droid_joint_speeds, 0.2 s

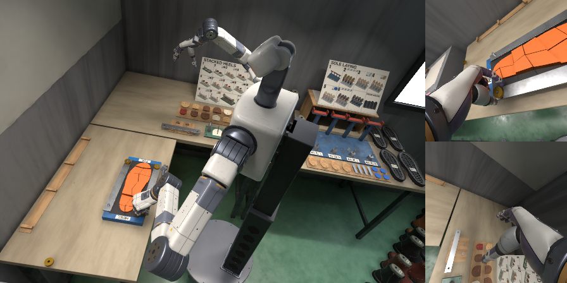R joints 72 62 -43 112 -112 94 -141, 538 -317 432, 0 0 -100, 100 0 0, 96, tips 15 -12 123, 21 106 124, 4 106 125, -13 107 122, -28 104 102. L joints 5 62 -54 131 0 -85 101, 350 295 52, 0 0 -100, -83 -56 0, 8, tips -4 -30 124, 32 -62 126, 7 -45 70, -10 -42 62, -22 -41 56. Torso joints 816. Camera -39 786 1066, 22 -70 -68, -89 -43 16

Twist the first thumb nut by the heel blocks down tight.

[0.00, 0.00, 0.00, 0.00, 0.00, 0.00, 0.00, 0.00, 0.000, 0.000, 0.000, 0.000, 0.000, 0.000, 0.000, 0.000, 0.000, 0.000, 0.000, 0.000, 0.000, 0.000, 0.000, 0.00, 0.00, 0.00, 0.00, 0.00, 0.00, 0.00, 0.80, 0.059, 0.028, 0.000, -0.061, -0.026, 0.000, 0.000, 0.000, 0.000, 0.000, 0.000, 0.000, 0.000, 0.000, 0.000, 0.000]
